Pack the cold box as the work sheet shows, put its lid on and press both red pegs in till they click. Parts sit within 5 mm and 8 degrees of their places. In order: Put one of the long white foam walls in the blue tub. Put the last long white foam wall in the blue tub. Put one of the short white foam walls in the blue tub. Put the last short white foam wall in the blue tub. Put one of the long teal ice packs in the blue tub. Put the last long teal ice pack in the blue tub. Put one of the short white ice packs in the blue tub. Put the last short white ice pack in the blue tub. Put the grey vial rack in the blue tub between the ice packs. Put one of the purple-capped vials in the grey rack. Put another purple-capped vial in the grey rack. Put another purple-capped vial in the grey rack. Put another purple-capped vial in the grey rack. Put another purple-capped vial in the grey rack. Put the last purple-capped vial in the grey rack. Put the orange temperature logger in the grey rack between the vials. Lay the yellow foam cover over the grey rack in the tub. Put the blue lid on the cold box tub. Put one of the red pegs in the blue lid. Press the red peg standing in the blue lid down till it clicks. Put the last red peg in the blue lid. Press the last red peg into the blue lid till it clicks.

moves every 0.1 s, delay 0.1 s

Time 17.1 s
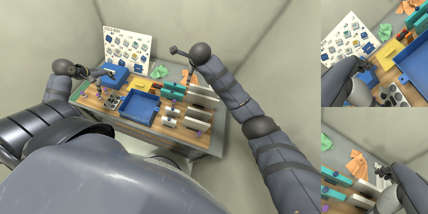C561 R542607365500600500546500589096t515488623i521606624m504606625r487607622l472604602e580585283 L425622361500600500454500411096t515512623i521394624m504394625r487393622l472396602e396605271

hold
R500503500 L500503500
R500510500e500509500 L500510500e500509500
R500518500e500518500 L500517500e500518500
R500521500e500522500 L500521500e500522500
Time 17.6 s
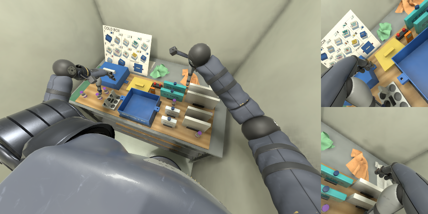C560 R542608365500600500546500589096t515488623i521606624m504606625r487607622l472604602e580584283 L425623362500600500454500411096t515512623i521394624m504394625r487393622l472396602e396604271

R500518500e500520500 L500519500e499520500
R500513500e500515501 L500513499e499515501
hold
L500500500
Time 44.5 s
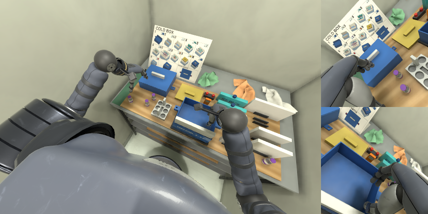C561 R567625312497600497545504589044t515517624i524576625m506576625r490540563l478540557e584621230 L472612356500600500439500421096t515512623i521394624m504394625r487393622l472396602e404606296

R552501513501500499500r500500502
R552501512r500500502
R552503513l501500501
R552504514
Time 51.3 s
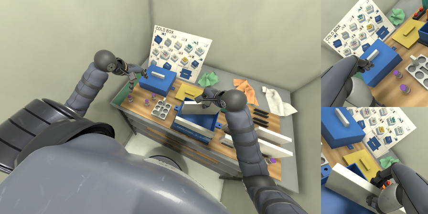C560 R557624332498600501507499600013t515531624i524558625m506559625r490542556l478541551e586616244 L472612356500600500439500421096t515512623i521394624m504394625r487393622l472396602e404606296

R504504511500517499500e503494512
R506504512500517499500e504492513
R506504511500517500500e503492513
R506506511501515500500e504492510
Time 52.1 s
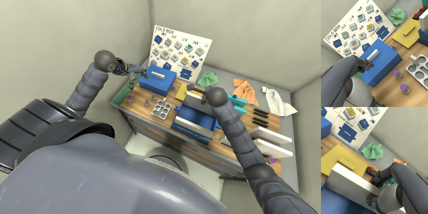C561 R561631341502600506547494588013t515531624i524558625m506559625r490542556l478541551e587613251 L472612356500600500439500421096t515512623i521394624m504394625r487393622l472396602e404606296

R502515501
R501508500
hold
hold
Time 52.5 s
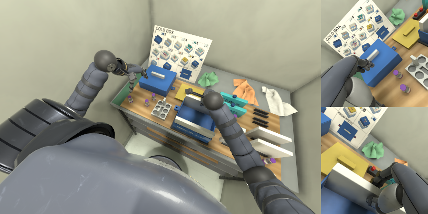C561 R562636342503600508547492588013t515531624i524558625m506559625r490542556l478541551e587614249 L472612356500600500439500421096t515512623i521394624m504394625r487393622l472396602e404606296

R500500500t502509498i499496499m500496499
R501499500t501500500i500499500m500499500
Rt500499500i500501500m500501500
R501497500t500497500i500503500m500503500
R500486501t500497500i500504500m500504500
R503474499t500493500i500510500m500509500r500499502l500499501
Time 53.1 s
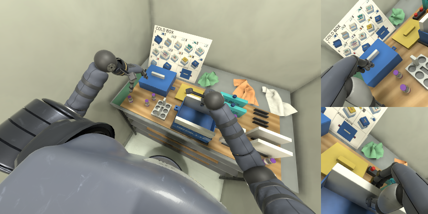C561 R562635342503600507547492588019t515528624i524561626m507561625r490542556l478541551e587614249 L472612356500600500439500421096t515512623i521394624m504394625r487393622l472396602e404606296

R514474488t500489500i500515500m500514500r500497503l501497503
R528481476499500501500t500492500r500499506l500498505
R537493469r500499504l500499503e529496471
R540500467499500501500r500500503l500500502e531495463
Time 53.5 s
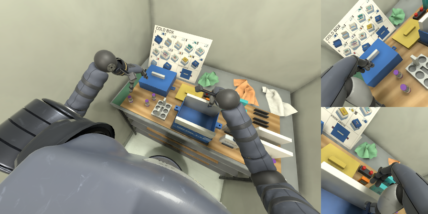C561 R571625335502600507547493588042t515518625i524576626m507575625r490540561l478539555e592612246 L473612356500600500439500421096t515512623i521394624m504394625r487393622l472396602e405606296

R540503467498499500500r500500502l501500502
R540502469498499500500r500500502
R539502468r500500502
R538502466499500501500r500500502l500500502
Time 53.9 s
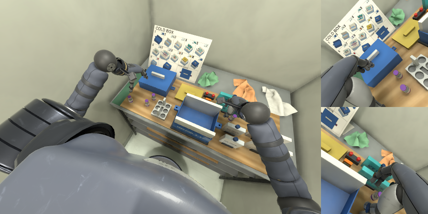C561 R590626318502600505546495589044t515517625i524577626m507576625r490540564l479539557e607608224 L472612356500600500439500421096t515512623i521394624m504394625r487393622l472396602e404606296

R538502465r500500502
R539502464498499500500r500500502l500500502
R540502465
R541501466499500500500e519465454
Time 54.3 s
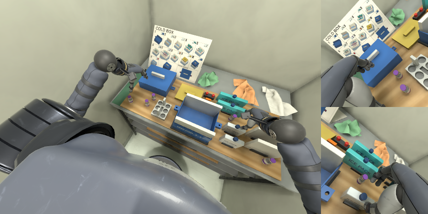C561 R607627303501600503545497589044t515517625i524577626m507576625r490540566l479539559e615598203 L472612356500600500439500421096t515512623i521394624m504394625r487393622l472396602e404606296

R541501466499500501500
R541501466498500501500
R541503466
R538505468499500500500
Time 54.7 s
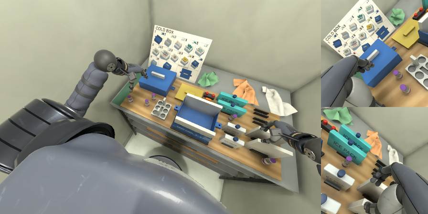C561 R623627290500600502545499589044t515517625i524577626m507576625r490540566l479539560e621584189 L472612356500600500439500421096t515512623i521394624m504394625r487393622l472396602e404606296

R529508476499499500500
R519510485
R510507493
hold
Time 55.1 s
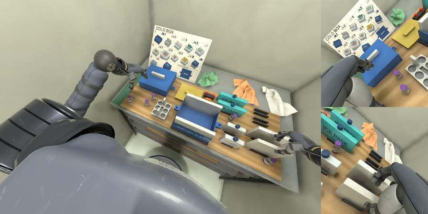C561 R634631280500600501544499590044t515517625i524577626m507576625r490540566l479539560e623568179 L472612356500600500439500421096t515512623i521394624m504394625r487393622l472396602e404606296

R500501499
hold
hold
R501512500t500505500i500495500m500496500
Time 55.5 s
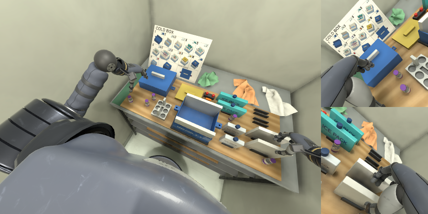C561 R634631280500600501545500590044t515517625i524577626m507576625r490540566l479539560e623568179 L472612356500600500439500421096t515512623i521394624m504394625r487393622l472396602e404606296

R502523500i500494500m500495500
R501522500t500505500i500494500m500495500
R501514500t500505500i500493500m500495500
R500506500t500505500i500493500m500495500
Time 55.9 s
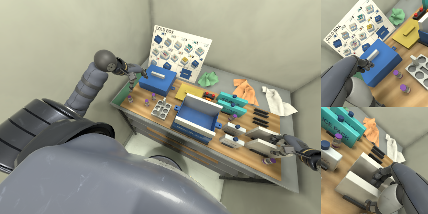C561 R635639280500600500545500590033t515522625i524570626m507571625r490540566l479539560e621573179 L472612356500600500439500421096t515512623i521394624m504394625r487393622l472396602e404606296

Rt500505500i500493500m500495500
R500500500t500505500i500493500m500495500
Rt500505500i500493500m500495500
Rt500505500i500493500m500495500
